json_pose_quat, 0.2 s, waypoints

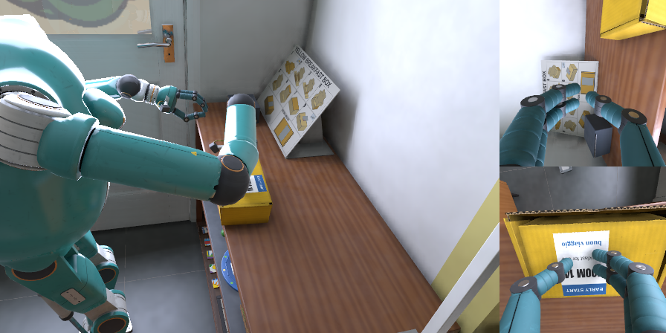R 478 -96 849, 5 -1 -100, 28 96 0, 26, tips 0 -22 146, 12 21 147, -12 21 147. L 461 168 936, 88 -37 -31, -30 9 -95, 7, tips 0 13 145, 12 -11 146, -12 -12 146. Base. Camera 88 -826 1533, 40 69 -61, 89 -44 8
{"right": {"position": [0.478, -0.096, 0.849], "rotation": [0.025, 0.142, 0.990, -0.004], "gripper": 0.026, "thumb": [0.000, -0.022, 0.146], "index": [0.012, 0.021, 0.147], "middle": [-0.012, 0.021, 0.147]}, "left": {"position": [0.461, 0.168, 0.936], "rotation": [0.316, -0.459, 0.667, -0.495], "gripper": 0.007, "thumb": [0.000, 0.013, 0.145], "index": [0.012, -0.011, 0.146], "middle": [-0.012, -0.012, 0.146]}, "base": [0.000, 0.000, 0.000]}

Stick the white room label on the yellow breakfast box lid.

{"right": {"position": [0.478, -0.096, 0.839], "rotation": [0.023, 0.143, 0.989, -0.003], "index": [0.012, 0.020, 0.147], "middle": [-0.012, 0.021, 0.146]}, "left": {"position": [0.460, 0.168, 0.935], "rotation": [0.314, -0.463, 0.668, -0.492], "middle": [-0.012, -0.011, 0.146]}}
